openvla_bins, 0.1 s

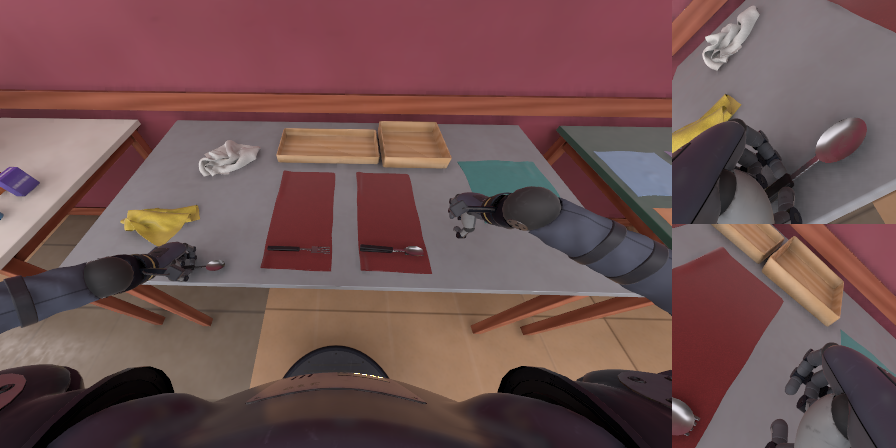R 309 3 590, 0 58 81, 3 -81 58, 15, tips 17 26 107, 17 68 108, 6 44 74, -10 40 66, -22 39 60. L -403 125 627, 0 58 81, 2 81 -58, 3, tips 18 -33 106, 18 -58 108, 6 -44 64, -10 -42 58, -22 -41 52. Base. Head 0 54. Camera 585, 0 -58 -81

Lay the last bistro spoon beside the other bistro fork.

128 128 128 128 128 128 40 128 128 128 128 128 128 128 128 128 128 128 128 128 128 128 128 126 126 128 128 128 1 128 128 128 128 128 128 128 128 128 128 128 128 128 128 128 128 128 128 128 128
